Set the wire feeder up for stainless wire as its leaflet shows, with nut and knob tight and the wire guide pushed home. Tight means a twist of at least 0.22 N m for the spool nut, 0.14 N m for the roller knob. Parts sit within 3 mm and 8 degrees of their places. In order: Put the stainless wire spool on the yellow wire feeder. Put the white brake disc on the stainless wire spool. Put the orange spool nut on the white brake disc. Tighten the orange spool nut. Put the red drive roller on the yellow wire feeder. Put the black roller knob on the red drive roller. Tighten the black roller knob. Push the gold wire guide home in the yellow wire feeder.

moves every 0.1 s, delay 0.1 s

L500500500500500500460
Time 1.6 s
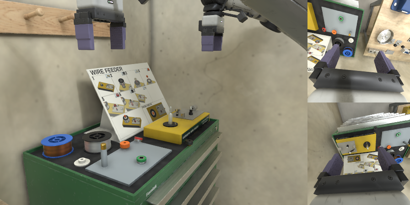C513 R549505468500600500450500413094e621473504 L470502390500600500451500413094e510470320

R494493499501500501500 L498506506499505499460
R485483497502500504500 L495516514498513497460
R475472496504500507500 L493524521496524495460
R468464495505500509500 L491528524494536494460
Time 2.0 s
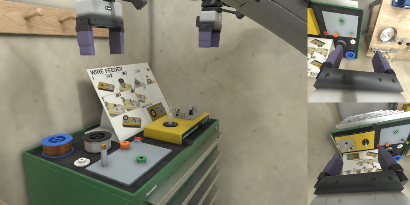C513 R543499467495600503450500413094e617470501 L468508395504600497435500424071e507474327

R464460493506500510500e480479475 L491530525492543494461e494519544
R463459493507500511500e480479473 L490530524490545495500e498518546
R463459494507500512500e480481473 L490529524489545497500e501519546
R464460494507499512500e480483473 L489530524489545498500e502520543
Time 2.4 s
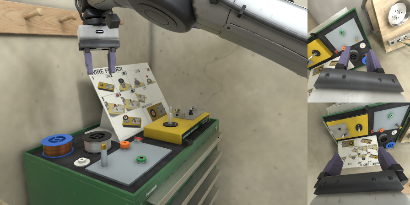C513 R528482464480597511450500413094e608462490 L464521405504598480402500478035e505483346

R469465494506500509500 L488530525489545500500e505518539
R477474495503500506500 L487530525489546502500e506516534
R486485498502500503500 L487529525489546504500e506514527
L487529526490545506500e504513519
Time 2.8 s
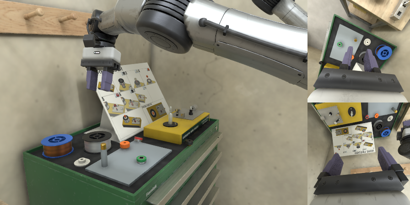C513 R518470462471594517451500413094e602458481 L458533415485593467410501543032e507490361

R499499500 L486529527492545508500e501511513
L485529528493546509500e500509506
L486529528494546510500e497509500
L487529529496546511500e495508494
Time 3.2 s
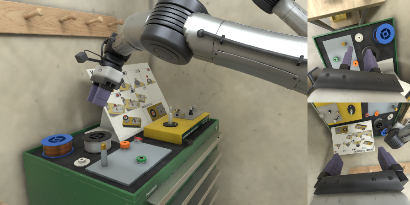C513 R518470462471594517451501413094e602457481 L452546427455586477455501590032e508495365

L487529530498546511500e493510491
L488529530500546512500e491512487
L489531531502545512500e490517487
L491533532504544511500e490522489
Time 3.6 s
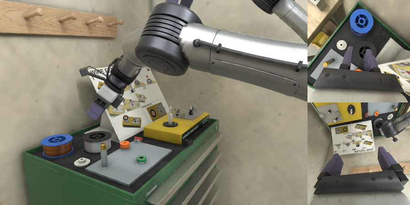C513 R518470462471594517451501413094e602457481 L448557438438578507512501599032e505499362

L493531526504534508500e492525493
L496527517503520504500e496522499
L497518508502508501500
L499508503
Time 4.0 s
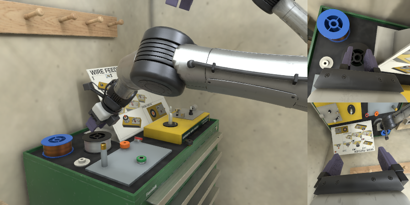C513 R518470462471594517451501413094e602457481 L445569448439571535551501586032e503508360

L500501500501501500500
L500500500
hold
L500500500
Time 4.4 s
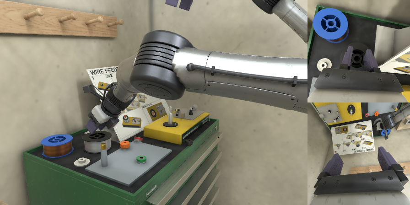C513 R518470462471594517451500413094e602457481 L445570448440571536552500586032e502510360

hold
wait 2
L500505500500499501500
L500511500
L501514500
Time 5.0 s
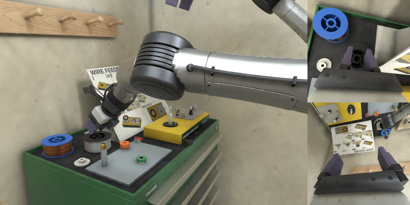C513 R518470462471594517451501413094e602457481 L445572448439571536551500586032e502510360

L501512500
L500507500
hold
L500500500
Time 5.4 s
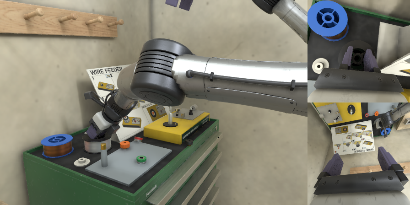C513 R518470462471594517451501413094e602457481 L445576448439570536551500586032e502513361

hold
L500500500500500500489
hold
hold
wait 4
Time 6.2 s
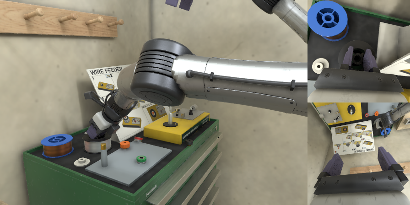C513 R518470462471594517451501413094e602457481 L445576448439570536551500586030e502513361

hold
L501484500
L502467500
L507449502
L514441502e502462491
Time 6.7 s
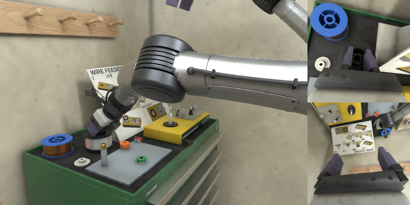C513 R518470462471594517451501413094e602458481 L446571448439571536551500586030e502510360

L524442504e505459492
L533447506e507462495
L541456508e509467498
L545462511e512469502
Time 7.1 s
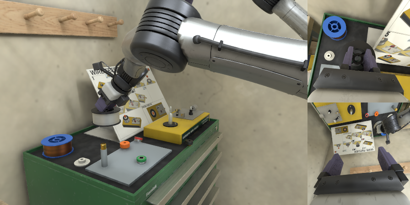C513 R518470462471594517451500413094e602457481 L456550449439571535551501586030e504495357

L549469514e513473508
L551474517e515476512
L552481520e516481517
L552487522e518486522
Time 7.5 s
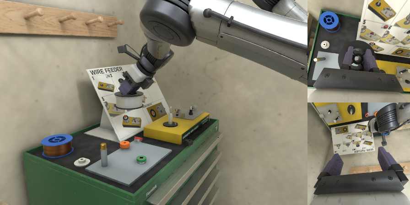C513 R518470462471594517451500413094e602457481 L479537455439571536551501586030e511482361

L552492526e520490527
L550497529e521496532
L546503533e522502536
L540509534500501499500e522508537
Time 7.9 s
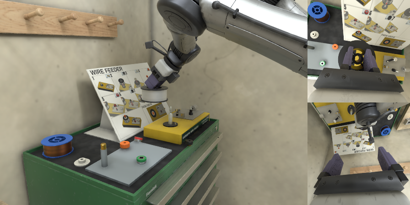C513 R518470462471594517451501413094e602457481 L497536465439571536551501586030e517480371

L528514528e518511530
L516515518e511511520
L505509508e505507510
L501501502e501502503
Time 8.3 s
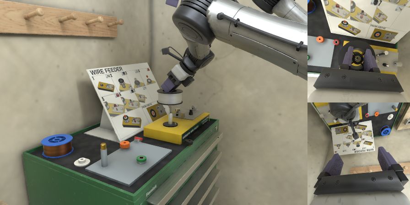C513 R518470462471594517451501413094e602457481 L510543477440571536551500586030e525485384

L499497500e500499500
Le500498500
hold
hold
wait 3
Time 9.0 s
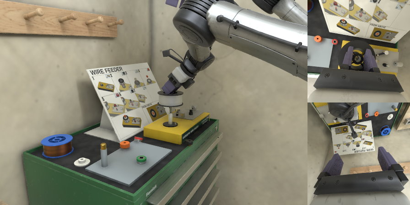C513 R518470462471594517451500413094e602457481 L510543477440571536552500586030e524485384

hold
hold
L499497500
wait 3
L501504500501499501500
L501512500
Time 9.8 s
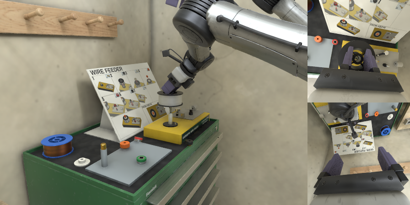C513 R518470462471594517451500413094e602457481 L510544477439571536551500586030e524486384

L502516500
L501515500
L500514500
L499512500
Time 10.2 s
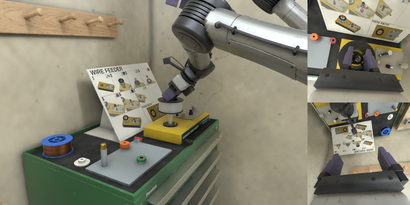C513 R518470462471594517451501413094e602457481 L510552477439570536551500586030e524490386

L500506500
hold
hold
hold
L500508501
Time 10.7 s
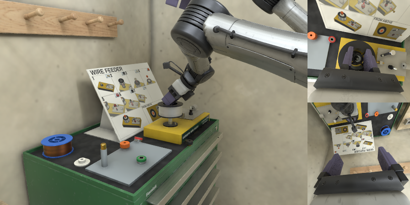C513 R518470462471594517451501413094e602457481 L510554477439570536551500586030e523491386

L500518501e501509505
L500523500e501511506
L500517500e501508505
L500509501
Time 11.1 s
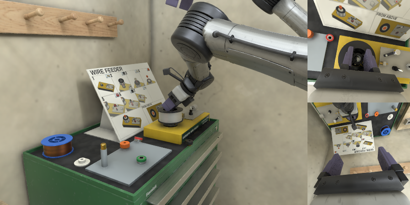C513 R518470462471594517451501413094e602457481 L510561477439570536551500586030e524495388

hold
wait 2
L499501501500500500510
L499501501500500500503
hold
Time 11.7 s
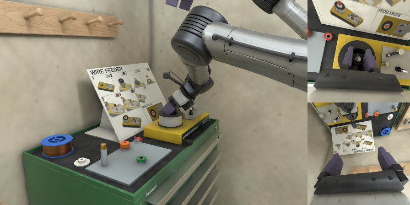C513 R518470462471594517451500413094e602457481 L510563477439570536551500586030e524496388

hold
hold
hold
hold
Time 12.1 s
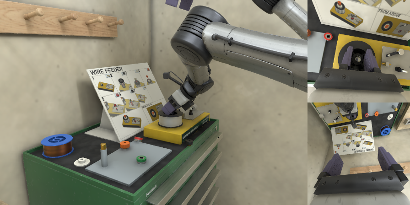C513 R518470462471594517451500413094e602457481 L510563477439570536551500586033e524496388

hold
hold
hold
L499489501
L499475500
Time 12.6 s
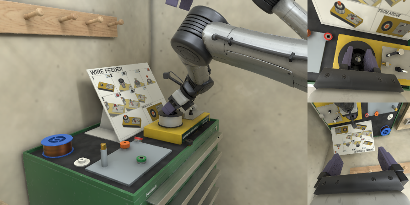C513 R518470462471594517451501413094e602457481 L510562478439570536551500586033e524495388

L496462496499497498500
L491458490497493495500
L480462481495490492500
L469472473495487489500e489487479
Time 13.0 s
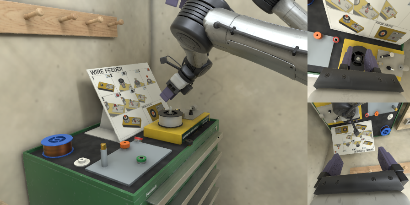C513 R518470462471594517451501413094e602457481 L506545473441575528543500590033e522487383

L462487467495486488500e484495477
L459499465496486488500e481503477
L459510464496486488500
L459514465497486488500
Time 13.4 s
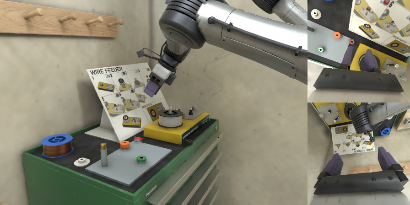C513 R518470462471594517451500413094e602457481 L489543459451586512524500597033e515488373

L460518465498486488500
L460521466498486488500e484517482
L462523467499486487500
L462524468499486487500
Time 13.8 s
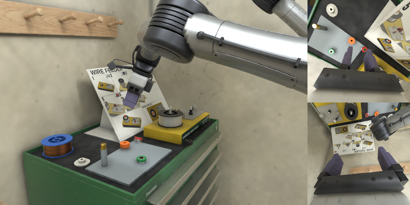C513 R518470462471594517451500413094e602457481 L473552444467594502503499600033e507496365

L463526469500486488500
L464527469501486488500
L465528470502487488500
L465530471502487488500e495528498
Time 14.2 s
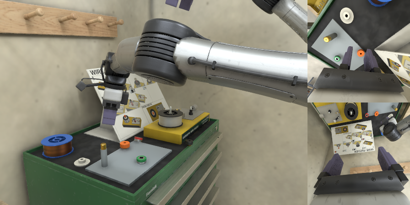C513 R518470462471594517451500413094e602457481 L457563431485599498483499599033e503508360

L466532472502487489500e499528503
L468532475503489490500
L476529481502493494500
L486524489501496498500
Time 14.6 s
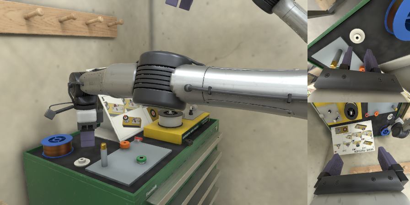C513 R518470462471594517451500413094e602457481 L445576420499600501468499595033e503520363

L494514496500499500500
hold
hold
hold
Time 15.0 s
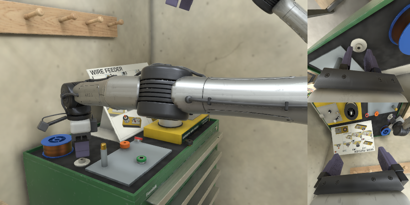C513 R518470462471594517451501413094e602457481 L443580419500600501467499594033e504523365

L500500500
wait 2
L501507500
L501514500499500499500
L501517500
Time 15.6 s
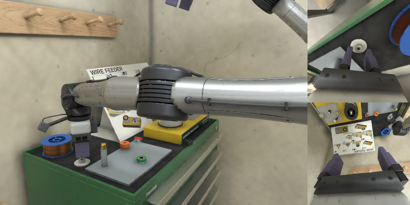C513 R518470462471594517451500413094e602457481 L443582419500600500467499594033e504523364

L501514501
L500508500
hold
hold
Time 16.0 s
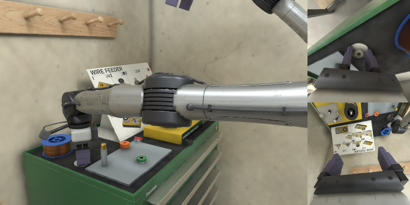C513 R518470462471594517451500413094e602457481 L443587419500600500467500594033e505528367

hold
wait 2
L500501499
hold
hold
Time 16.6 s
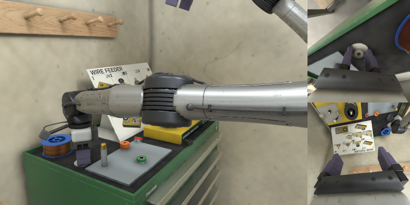C513 R518470462471594517451501413094e602457481 L443587419500600500467500594033e505528367

hold
L500500500500500500479
hold
hold
hold
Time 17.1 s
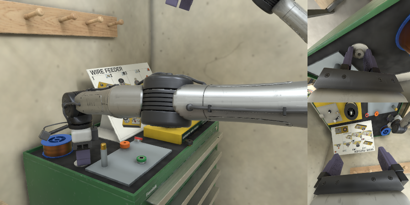C513 R518470462471594517451501413094e602457481 L443587419500600500467500594025e505528367

hold
hold
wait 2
L503490503500499500500
L508480506500497500500
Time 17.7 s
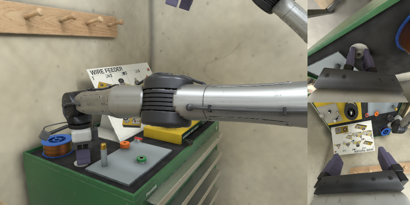C513 R518470462471594517451501413094e602457481 L444587419500600500467500594021e505528367

L518474515500492500500
Re501500500 L528476523500486500500e497476495
L536478529500481500500e500476502
L539479531500478499500e504479506
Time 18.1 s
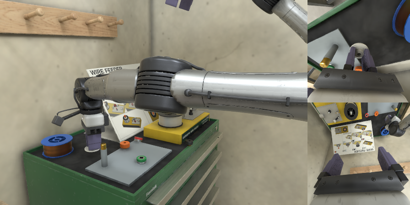C513 R518470462471594517451500413094e602457481 L454575428500600500449500586021e503517364

L539479532500477499500e507482511
L540480532500477500500
L540481532500477500500
L540481532500477500500
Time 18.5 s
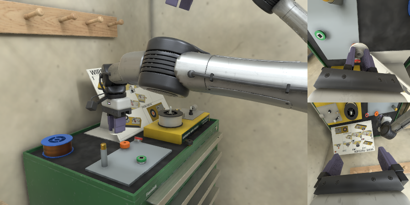C513 R518470462471594517451501413094e602457481 L471567442500600500424500565021e506510369

L540482533500477499500e516485521
L540483533501476500500
L540484533500476500500
L541484533500477500500
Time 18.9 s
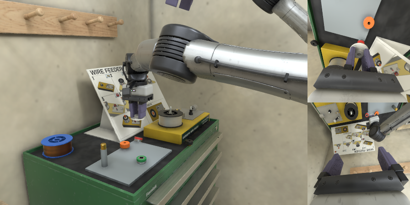C513 R518470462471594517451501413094e602457481 L486560454500600500408500539021e511505376

L541484533500478500500
L540485533500478500500e527493528
L539488532500479500500e529495528
L537491530500482500500e529499527
